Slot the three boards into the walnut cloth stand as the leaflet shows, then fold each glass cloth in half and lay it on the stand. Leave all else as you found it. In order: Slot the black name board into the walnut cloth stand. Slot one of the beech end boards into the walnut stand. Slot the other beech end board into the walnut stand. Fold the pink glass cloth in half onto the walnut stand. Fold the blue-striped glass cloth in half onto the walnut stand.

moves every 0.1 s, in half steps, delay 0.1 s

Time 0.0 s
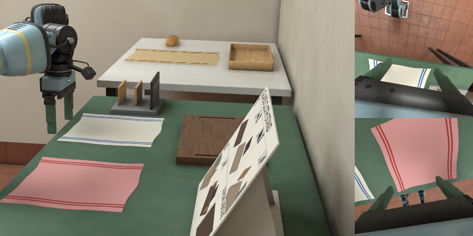C517 R431610602501600500485500401110e382568543 L405613720500600500515501599110e372582784

hold
R500496500 L500496500
R498488501e506510499 L500488500e506500499
R498476501e509510500 L499476498e508494498
R500466500e506500503 L499468498e508484498
R500458500e506490506 L500458500e505476497
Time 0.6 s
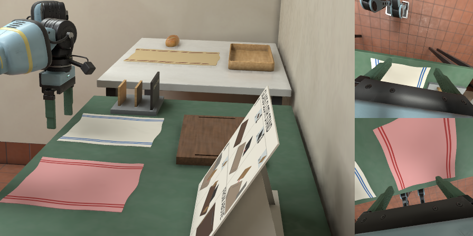C517 R431606602501600500485500401110e383569543 L405609720500600500515500599110e373581784

R500448500499500498500e504482507 L500450500499500498500e506472494
R500448500e502478508 L500448500e506470494
R500460500e501480506 L499460498e506472494
R500464500e501478506 L500464500e504474495
R502466499e500478504 L500468500e501474497
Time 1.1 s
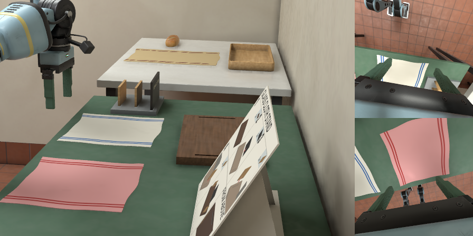C517 R431594602501600500485500401110e384565545 L405597720501600499515500599110e375574783

R500468500e500478504 L500466500e503474496
R498466501e500476504 L500464500e503472496
R500460500e499472507 L500460500e505470497
R500458500e498470505 L500460500e501466497
R500462500e498472505 L502462499e500468500
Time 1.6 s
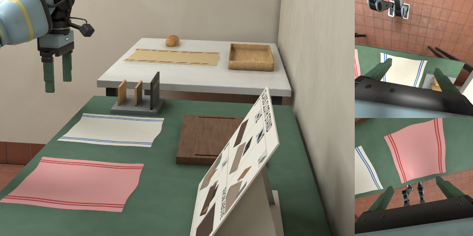C517 R431583602502600500485500401110e384558547 L405587720501600500515500599110e375567782

R500460500e499472507 L500460500e503468496
R500460500e499472507 L500460500e503468496
R500462500e498470505 L500464500e499468498
R500464500e498472508 L499464498e501468497
R500468500e497476506 L499466498e501472497
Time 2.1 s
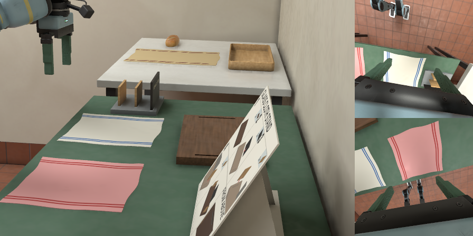C517 R431573602502600500485500401110e383550549 L405577720501600500515500599110e376558781

R500468500e497474506 L500466500e499474498
R500460500e495468507 L500462500499500498500e496468497
R500458500e494466510 L500458500e495462498
R500462500e494468510 L500460500e493458499
R500472500e495478512 L502468499501500502500e495464498
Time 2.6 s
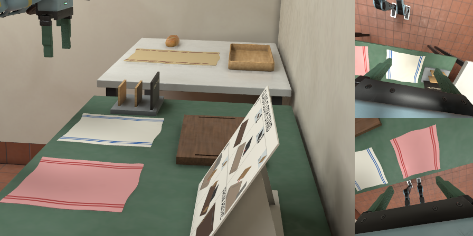C517 R431562602502600500485500401110e382542551 L405566720502600499515501599110e375549780

R500484500e494484510 L502480499e491468500
R503492501501500502500 Le490480503
R502504499 L500502500499500503500
L500502500
R500496500
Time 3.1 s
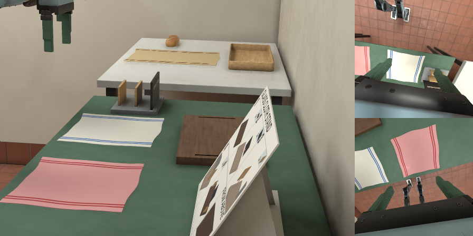C517 R431560602500600500485500401110e381538553 L405563720499600499515501599110e374543780

hold
hold
B502499500
B509498499
B519496497
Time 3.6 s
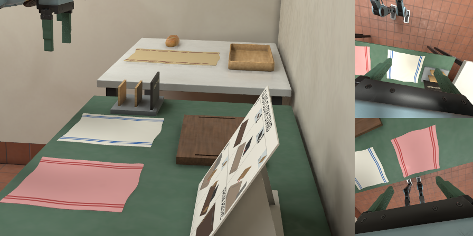C517 R432560602501600500485500401110e381538553 L405563719500600499515501599110e374543780

B530493496
B540490495
B548488494
B554487493
B559486493
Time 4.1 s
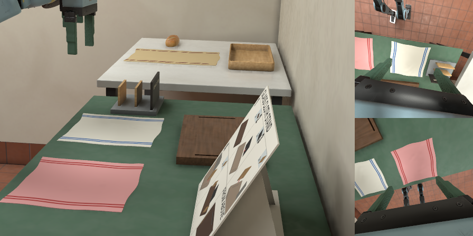C517 R449560592501600500483500401110e396538545 L425563710500600499517501599110e392543772

B564485492
B566484492
B566483492
B565484492
B563485492
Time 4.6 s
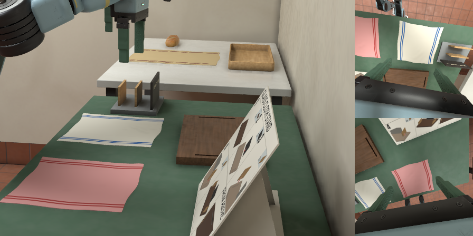C517 R481560573500600500480500402110e425538528 L460563692499600499519501598110e428543755

B559486492
B553487493
B545489494
B538490495
B529493496
